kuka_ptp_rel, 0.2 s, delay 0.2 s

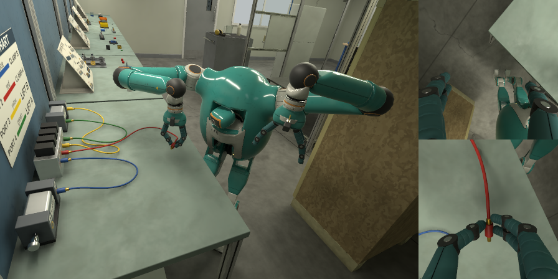R joints 93 61 -57 126 98 -98 -23, 375 -132 97, 0 0 -100, -33 95 0, 8, tips 0 -12 145, 12 12 146, -12 14 146. L joints 126 88 -80 113 -62 100 -35, 398 269 244, 0 0 -100, 0 -100 0, 126, tips 0 75 145, 12 -74 147, -12 -74 147. Torso joints 446. Base. Camera 1051 288 629, -79 -31 -53, -43 89 12

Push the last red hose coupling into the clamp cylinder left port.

R: PTP_REL {A1 0.06, A2 -0.38, A3 -0.21, A4 -0.64, A5 -0.14, A6 -0.08, A7 -0.28}
R: GRIP(0.0)
L: PTP_REL {A1 -0.28, A2 -0.11, A3 -0.16, A4 -0.53, A5 -0.21, A6 -0.08, A7 -0.53}
SET_base({forward 4.0, left 1.6, turn_left 0.10})
